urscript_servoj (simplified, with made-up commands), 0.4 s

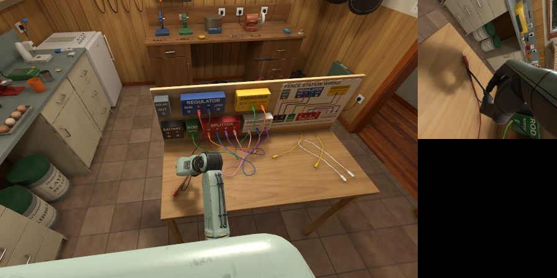R joints -89 12 104 25 -86 -84, 16 557 89, 21 44 -87, -97 22 -12, 0, tips 22 42 129, 25 68 130, 8 54 77, -13 51 69. Torso joints 729. Base. Head 83 48. Camera 39 78 847, 8 66 -74, 99 -12 0
servoj([-1.5498, 0.2177, 1.8195, 0.4383, -1.4943, -1.4709])
rq_move(254)
set_thumb([0.022, 0.042, 0.129])
set_index([0.025, 0.068, 0.130])
set_middle([0.008, 0.054, 0.077])
set_ring([-0.013, 0.051, 0.069])
set_torso([0.729])
set_base([0.000, 0.000, 0.0000])
set_head([1.4516, 0.8385])

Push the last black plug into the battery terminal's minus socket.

servoj([-1.6063, 0.3472, 1.6581, 0.4499, -1.4856, -1.5202])
rq_move(255)
set_thumb([0.023, 0.048, 0.126])
set_index([0.026, 0.062, 0.127])
set_middle([0.008, 0.054, 0.076])
set_ring([-0.013, 0.052, 0.068])
